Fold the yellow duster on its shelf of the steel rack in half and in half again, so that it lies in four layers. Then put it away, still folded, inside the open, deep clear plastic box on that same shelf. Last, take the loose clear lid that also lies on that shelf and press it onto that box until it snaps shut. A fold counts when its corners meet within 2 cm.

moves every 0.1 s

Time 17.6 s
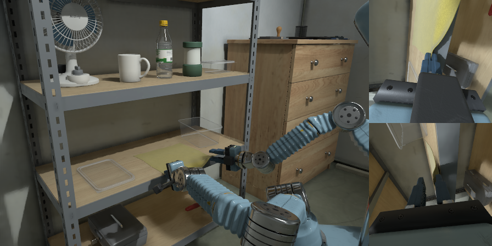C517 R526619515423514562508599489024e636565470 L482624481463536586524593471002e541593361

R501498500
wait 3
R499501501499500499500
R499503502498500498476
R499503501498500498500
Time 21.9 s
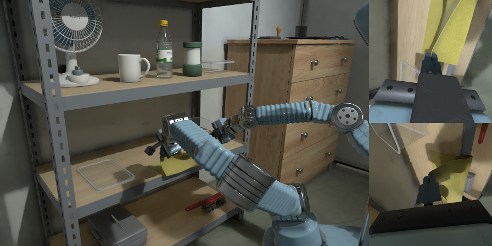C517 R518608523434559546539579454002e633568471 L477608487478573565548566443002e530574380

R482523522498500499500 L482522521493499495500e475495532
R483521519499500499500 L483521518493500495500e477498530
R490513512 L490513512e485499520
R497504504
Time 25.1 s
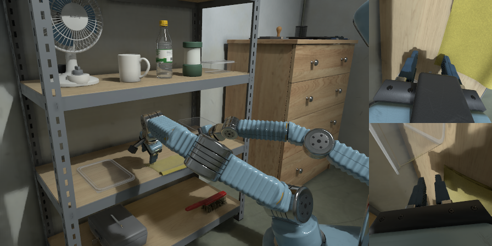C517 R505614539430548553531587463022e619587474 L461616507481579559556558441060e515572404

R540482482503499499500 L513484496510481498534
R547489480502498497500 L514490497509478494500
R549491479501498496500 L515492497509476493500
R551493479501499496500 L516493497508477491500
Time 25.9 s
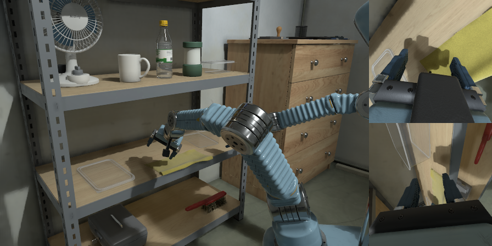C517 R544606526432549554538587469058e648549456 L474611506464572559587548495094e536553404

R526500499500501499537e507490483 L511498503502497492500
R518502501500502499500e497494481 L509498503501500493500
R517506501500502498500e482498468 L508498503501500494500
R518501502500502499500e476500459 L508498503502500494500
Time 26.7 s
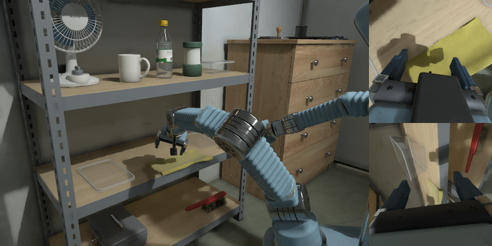C517 R565607529435549558536587467094e645545435 L483611510485577562597524494094e530558404

R554501512501506500500 L525504515503512479500
R553501511501506500500 L519508511503510484500
R554502512501506500500 L513513507502507490500
R553502511501505500500e514494497 L506511502501503495500
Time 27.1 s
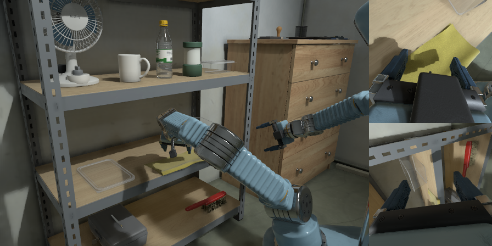C517 R587608533440548564533588465094e651542432 L491615515512575565598501481094e519567405

R553502512501505500500e515494499
R537500507500504500500e511496500
R516500503e505499500
R502499500
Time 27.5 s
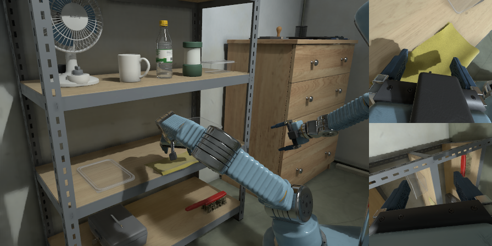C517 R602609536443547567530588464094e656540431 L491617515514574565598499480094e518568405

hold
hold
hold
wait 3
L502506499
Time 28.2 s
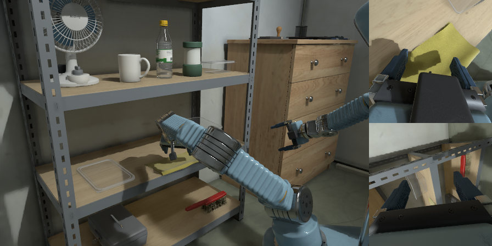C517 R601609537443547567531588464094e656540431 L491617515514574565598499480094e518568405

L503513499500500501500
L502513499
L501508500
L501506500
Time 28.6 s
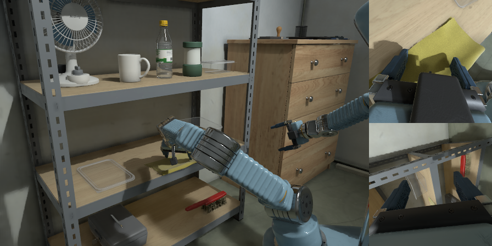C517 R601609537443547567531588464094e656540431 L492622515513575565598500480094e518569405

L499505500500499500500
L490502502500490500500
L480499505500480500500
L475499505500474500500
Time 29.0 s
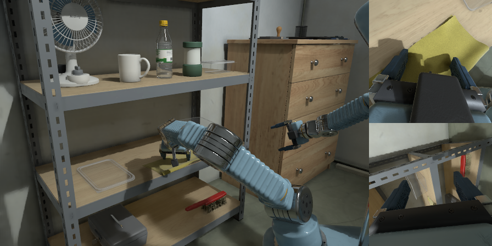C517 R601609536443547567531588464094e656540431 L488623517504574567600500494094e520565407

L475499503500473500500
L476499501500472500500
L478498499500471500500
L478498496500470500500
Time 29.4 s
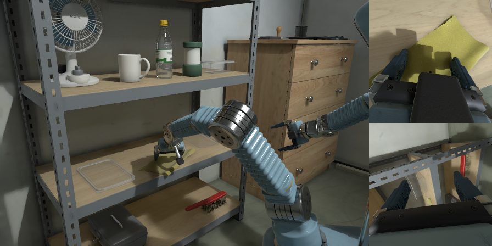C517 R601609537443547567531588464094e656540431 L478623517479574563595500532094e531552417

L480498494500470501500
L481498492500471501500
L482500491500472500500
L482500489500473500500
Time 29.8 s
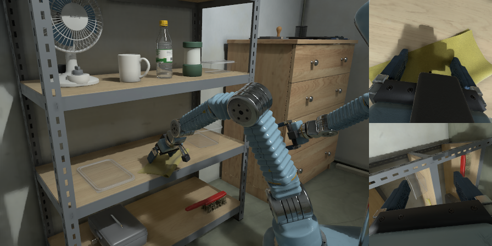C517 R601609537443547567531588464094e656540431 L470623515455574549574500568094e544544431

L482499486500473500500
L481498483501473500500
L480498481501474501500
L481498479500475501500
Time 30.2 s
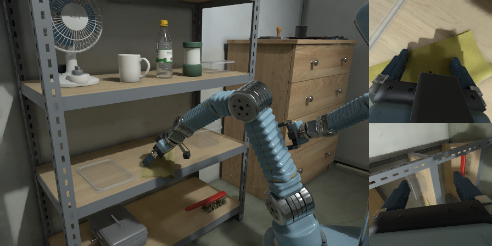C517 R601609537443547567531588464094e656540431 L462623509440574530545500589094e545544437

L483498479500477500500
L487498479500481500500
L491497480501484500500
L497487486502492500500
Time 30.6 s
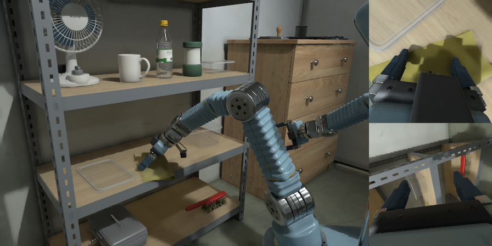C517 R601609537443547567531588464094e656540431 L457623501434574512518500598094e544544440

L502478491504499499490
L510477490510506498462
L517483486516511497500
L521488482521514497500e510502435
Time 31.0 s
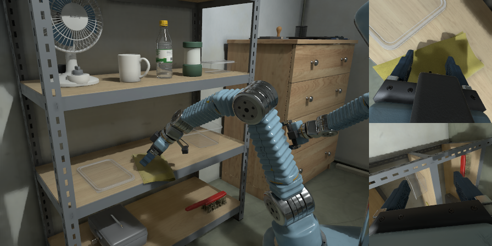C517 R601609537443547567531588464094e656540431 L460616496437573525524487596064e547543427

L523490480523516496500
L525492479524516495500
L524494479524515494500
L523497480524513493500
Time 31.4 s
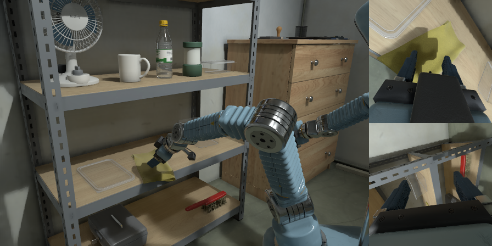C517 R601609537443547567531588464094e656540431 L469613488450562560541455580056e547552393

L521500483524509491500
L519501485523504488500
L516503487522501486500
L514505488521498484500
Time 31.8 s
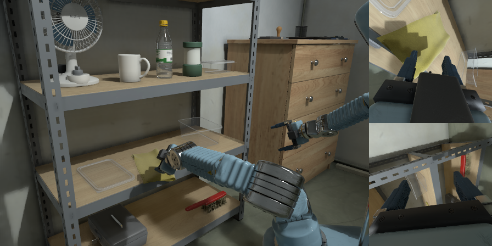C517 R601609536443547567531588464094e656540431 L477613481463545581537427557056e543577368

L512507489521496482500
L510507489521494480500
L509508489520492479500
L509509490520492479500
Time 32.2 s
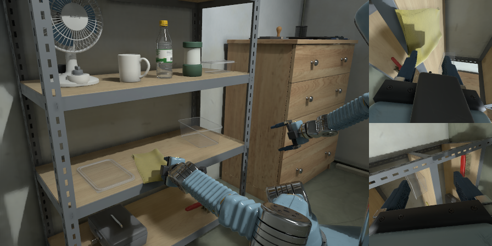C517 R601609536443547567531588464094e656540431 L481617477466530589509407534056e546593358

L508508491518492480500
L504505494512495487500
hold
L501499500
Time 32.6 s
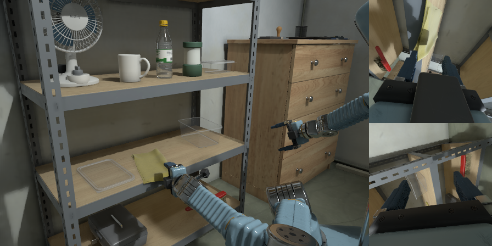C517 R601609536443547567531588464094e656540431 L483620474464520591489402517056e548602354

hold
hold
L491508497502496504500
L482517496504492507500
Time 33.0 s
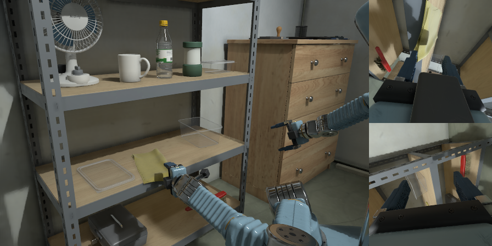C517 R601609536443547567531588464094e656540431 L482621474462519591490402516056e548603354

L481515504
L486506514501497502500
L492497512
L498493504500499500480
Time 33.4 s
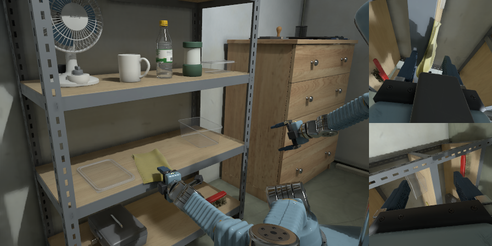C517 R601609536443547567531588464094e656540431 L476625477456514589494401513056e541603357

L501492499
L501495499500500500463
L501500499
L501503498
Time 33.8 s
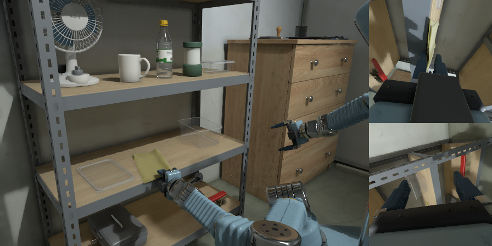C517 R601609536443547567531588464094e656540431 L476624477456514589494401513018e542602357

L501503499
hold
hold
L501498500500500501482
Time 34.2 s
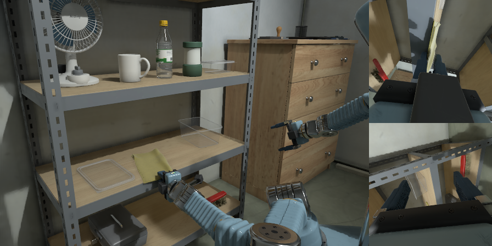C517 R601609536443547567531588464094e656540431 L476625477456514589494401513018e542603357

hold
L501499499500500500500
hold
L500498500
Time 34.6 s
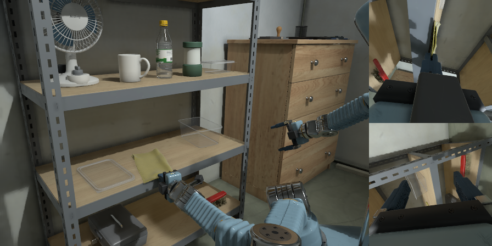C517 R601609536443547567531588464094e656540431 L476625477456514589494401513003e542603357

L500495500
L500494500
L500495500
hold
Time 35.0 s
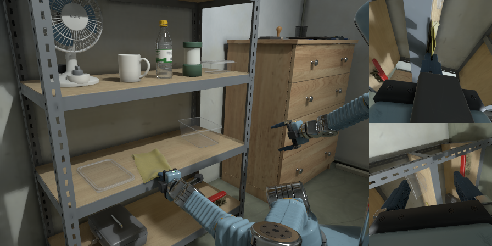C517 R601609536443547567531588464094e656540431 L476624477456514589494401513003e542602357

hold
hold
L502486493491500496500
L504473490482500491500
L502466498480501490500
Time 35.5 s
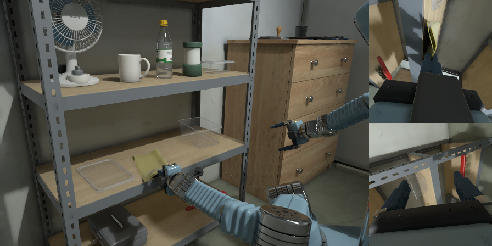C517 R601609536443547567531588464094e656540431 L476618474457527586488404525003e547588360

L497468512484502492500e503446532
L493466523487503493500e490458535
L491466529488504495500
L489472532489504495500
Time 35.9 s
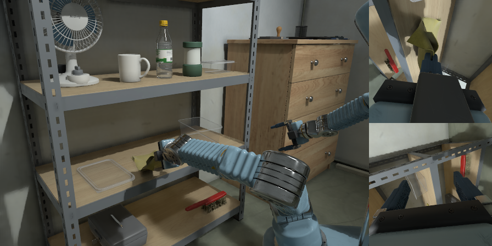C517 R601609536443547567531588464094e656540431 L474606482464549580480413545003e546568374

R501499500 L488482533489504496500
L487494536488504496500
L488504536487504495500
L488512535487504495500
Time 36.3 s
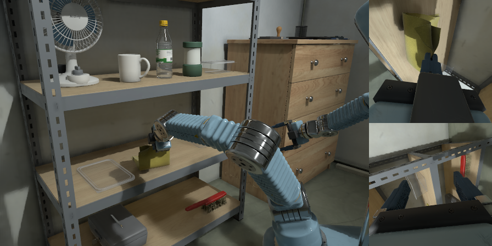C517 R602609537443547567531588464094e656540431 L469603497473564572478423560003e536559393

L489516532488504496500
L490519529489503497500
L491519527490502497500e483499544
L491520525490502498500e482503541
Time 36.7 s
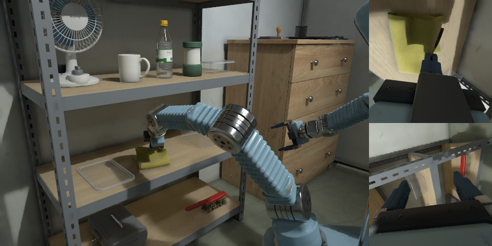C517 R602609537443547567531588464094e656540431 L465611510481577561477436573003e528556413

L492518522491502498500
L495511514
L498504505498500500500
hold
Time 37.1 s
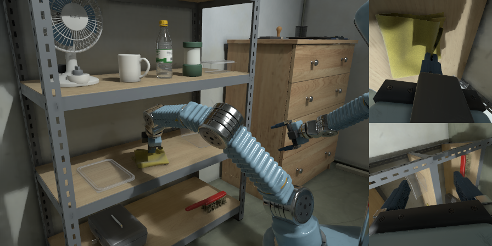C517 R602609537443547567531588464094e656540431 L462616516483582555477442578003e523557423

hold
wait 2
L500499499
hold
L500499499
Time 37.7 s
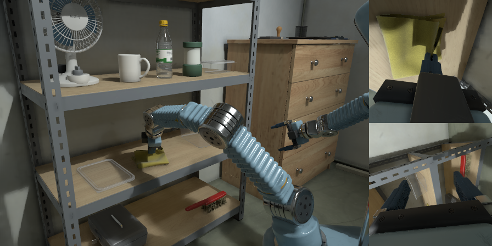C517 R602609537443547567531588464094e656540431 L462617516483582555477442578003e523558423

hold
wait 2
L497498506499499499500
L494500512498498499500
L494507514496499499500
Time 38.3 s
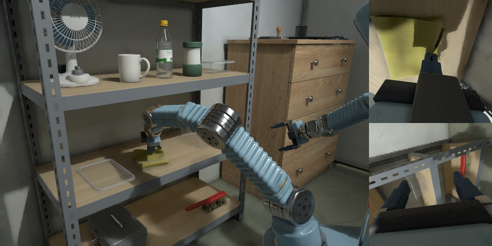C517 R602609537443547567531588464094e656540431 L461617518484583554475444579003e521559426

L496511510496499499500
L498508505
L499502501
L500499499
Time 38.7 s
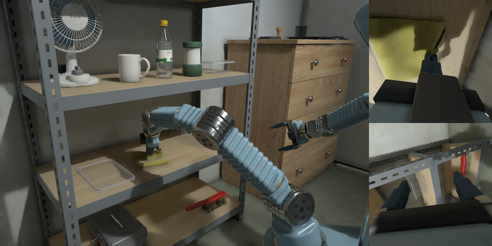C517 R602609537443547567531588464094e656540431 L459621521484585551474447581003e518561429

hold
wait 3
L500497499
hold
hold
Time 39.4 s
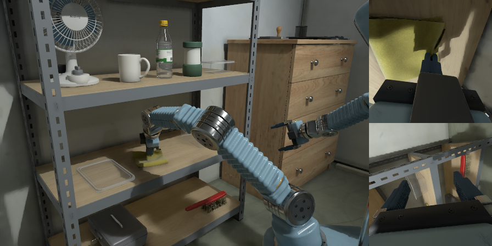C517 R602609537443547567531588464094e656540431 L459621521484585551474447581003e519561429

L501497500
hold
hold
hold
L499499502
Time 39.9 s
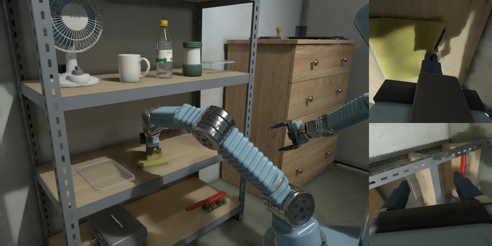C517 R602609537443547567531588464094e656540431 L459620521484585551474447581003e519561429

L499499505500499500529
L499498505
L500496503
L500496501
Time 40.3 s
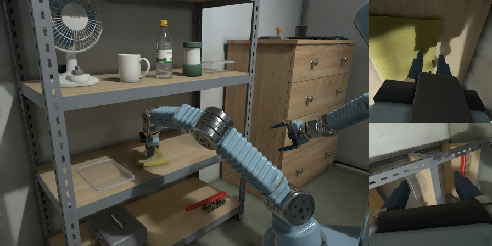C517 R602609537443547567531588464094e656540431 L459620523484585550473447581032e518562431

L500496501
L497497508
L495499515
L494500519
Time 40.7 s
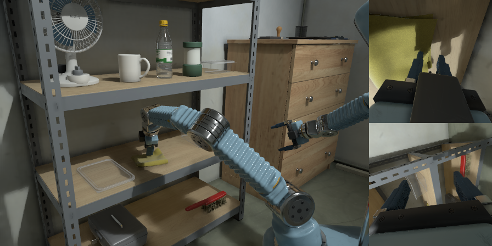C517 R602609537443547567531588464094e656540431 L457620527484585550473447581032e516564434

L495497517501500501536
L497486509509502505500
L500475499516506509500
L501475492514513513500
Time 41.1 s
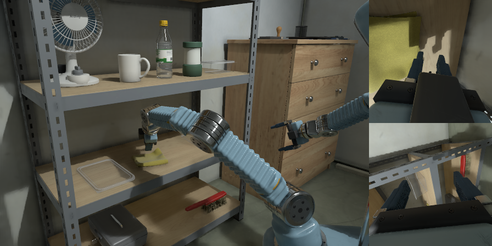C517 R602609537443547567531588464094e656540431 L456615530481576562483435574033e515564431

L501483490508519515500
L501490490504523516500
L501492489502525517500
L502494490500525517500
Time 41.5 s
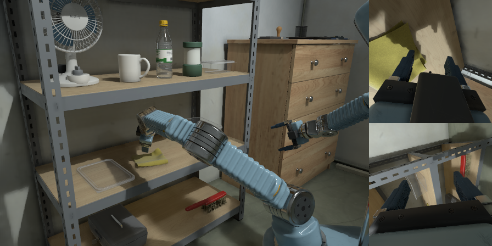C517 R602609537443547567531588464094e656540431 L457611526486568572523432570068e513569420

L502495489499525517500
L502496490499525517500
L502497491499526518500
L503498492499526518500
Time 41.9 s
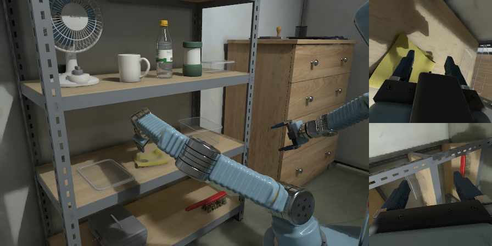C517 R602609537443547567531588464094e656540431 L457610522495567574562444555068e507578415

L503498493499525517500
L503499493499526517500
L503500494499526517500
L503501495499526518500
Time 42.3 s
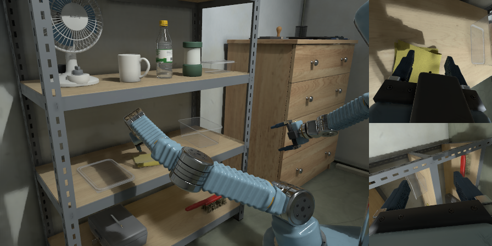C517 R602609537443547567531588464094e656540431 L458611520506568573589463528068e503586415

L503501496499525518500
L503502495499526518500
L504502495499526517500
L503502496499526517500
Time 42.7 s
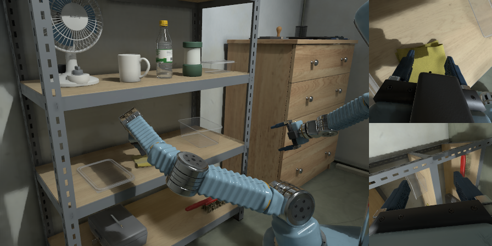C517 R602609537443547567531588464094e656540431 L459612518514572568599487492068e500591418

L503502496499523516500
L502501497499515511500
hold
hold
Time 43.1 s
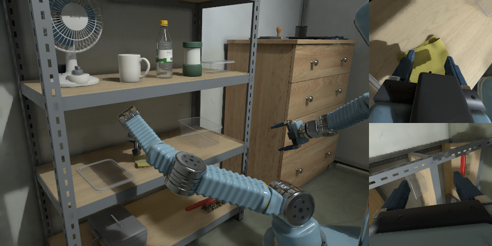C517 R602609537443547567531588464094e656540431 L460613517517574565597500475068e499592421

L500498500500500500500
hold
hold
L500508499
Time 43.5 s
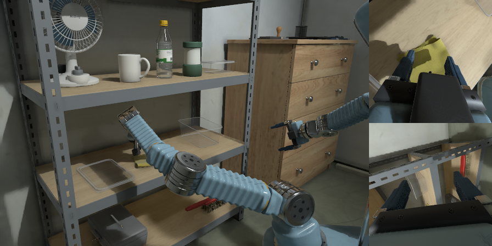C517 R602609537443547567531588464094e656540431 L460613517517574565597500474068e499592421

L500517498
L499519498500499500500
L500514499
L500509499
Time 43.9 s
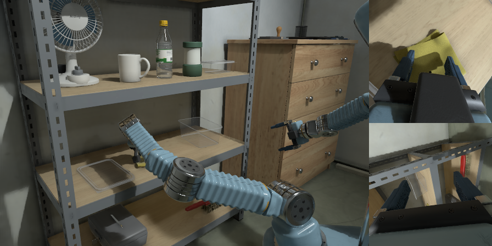C517 R602609537443547567531588464094e656540431 L460621517517574565597500475068e498595419

L500506499
L500504499
L500504499500498501500
L501502496500489501500e505496483
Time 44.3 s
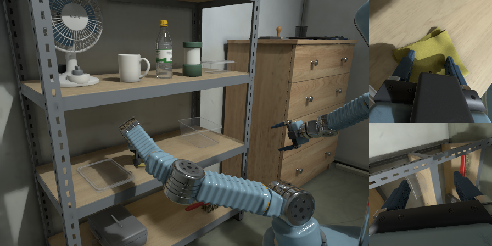C517 R602609537443547567531588464094e656540431 L459623517515574565597501478068e498596417

L502500492500478500500e512485471
L503500490500473500500e518475469
L503500489500472500500
L503500489500472499500
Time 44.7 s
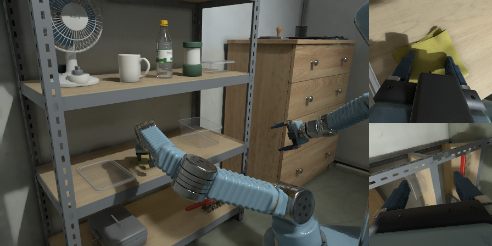C517 R602609537443547567531588464094e656540431 L460623513490574566599501515068e505587406

L504500488500471499500
L504500487500471500500
L504500486500471500500
L504499486500471499500
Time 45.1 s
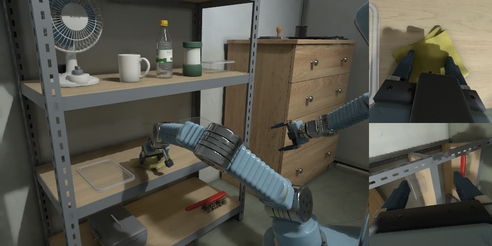C517 R602609537443547567531588464094e656540431 L461623508464574557585500553068e519566406

L505499485500471499500e548447534
L505499484499471500500e547456539
L506500484499472500500
L507501485500472499500
